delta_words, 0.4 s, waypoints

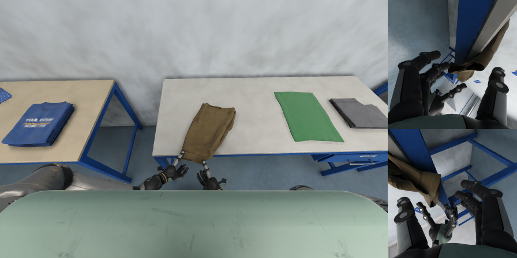R 50 825 203, -50 36 79, -3 90 -43, 90, tips 0 -94 134, 23 25 147, 0 13 147, -23 25 146. L -63 789 236, 62 50 60, 5 -79 61, 86, tips 0 91 137, 23 -31 147, 0 -13 147, -23 -25 147. Base. Head 0 58. Camera 1565, 0 85 53, 100 0 0

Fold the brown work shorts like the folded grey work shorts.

R left 1 up 1 away 54 tipaway 0 close 2t500501501i500500500m500501500r500501501 L down 1 away 35 tipaway 0 close 1t500500500i500500500m500500499r500500500 B500500500
